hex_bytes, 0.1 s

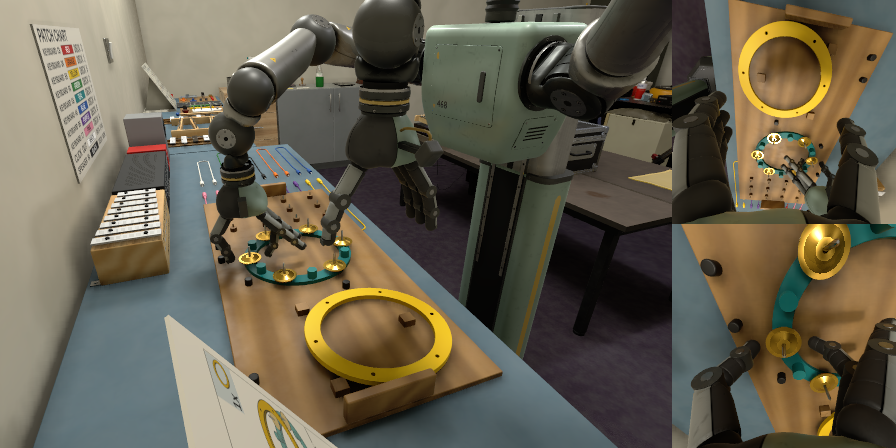R -171 382 670, 3 100 1, 96 -3 27, 56, tips 0 -38 145, 23 100 131, 0 36 146, -23 101 130. L 56 227 477, 0 100 0, -90 0 -43, 126, tips 0 74 145, 23 -72 147, 0 -72 147, -23 -72 147. Base. Camera 1239, 0 43 90, 100 0 0

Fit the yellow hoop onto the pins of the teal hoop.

80280979E80080080068F8007D28008008008008008318008008008007ED8248317F480F8431F58007D180380082C80280082C80280082C802800800800
